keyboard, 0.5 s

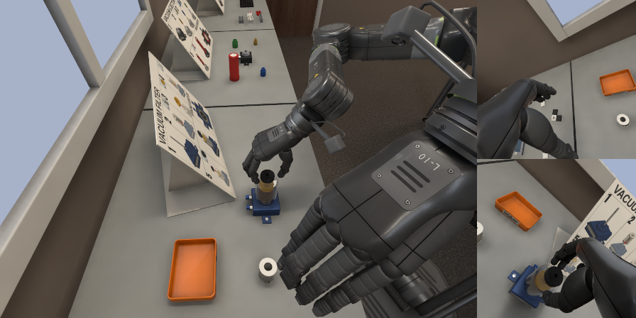R 57 475 376, 0 100 -1, -99 0 -14, 44, tips 15 17 124, 24 76 126, 6 76 125, -10 40 66, -21 39 59. L 95 257 112, 0 100 0, 91 0 42, 96, tips 15 12 123, 21 -106 124, 4 -106 125, -13 -107 122, -28 -104 102. Camera 1457, -2 74 67, 100 3 0

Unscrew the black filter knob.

R> s1 e24
